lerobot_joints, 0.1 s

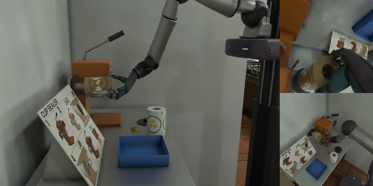R joints 9 75 -20 87 -39 -51 -114, 690 -184 234, 98 -18 -1, 8 47 -88, 83, tips 15 -2 125, 21 95 125, 4 95 125, -13 88 122, -27 89 109. Torso joints 911. Base. Camera 836 1015 476, -23 -95 -22, -97 24 0
{"j1.pos": 9.1, "j2.pos": 75.1, "j3.pos": -19.8, "j4.pos": 86.8, "j5.pos": -39.3, "j6.pos": -51.4, "j7.pos": -114.0, "grip.pos": 86, "thumb_x.pos": 14.8, "thumb_y.pos": -2.5, "thumb_z.pos": 124.6, "index_x.pos": 20.8, "index_y.pos": 95.2, "index_z.pos": 125.1, "middle_x.pos": 4.0, "middle_y.pos": 94.9, "middle_z.pos": 125.3, "ring_x.pos": -12.9, "ring_y.pos": 87.8, "ring_z.pos": 121.7, "little_x.pos": -27.1, "little_y.pos": 88.6, "little_z.pos": 109.3, "t1.pos": 911.3, "forward.pos": 0.0, "left.pos": 0.0, "turn_left.pos": 0.0}

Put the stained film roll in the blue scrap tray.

{"j1.pos": 8.8, "j2.pos": 72.9, "j3.pos": -20.2, "j4.pos": 98.1, "j5.pos": -35.8, "j6.pos": -58.9, "j7.pos": -120.6, "grip.pos": 71, "thumb_x.pos": 18.7, "thumb_y.pos": 62.4, "thumb_z.pos": 114.6, "index_x.pos": 20.0, "index_y.pos": 54.9, "index_z.pos": 120.6, "middle_x.pos": 3.9, "middle_y.pos": 69.7, "middle_z.pos": 121.6, "ring_x.pos": -12.4, "ring_y.pos": 81.5, "ring_z.pos": 121.5, "little_x.pos": -27.1, "little_y.pos": 88.4, "little_z.pos": 109.3, "t1.pos": 911.6, "forward.pos": 0.0, "left.pos": 0.0, "turn_left.pos": 0.0}
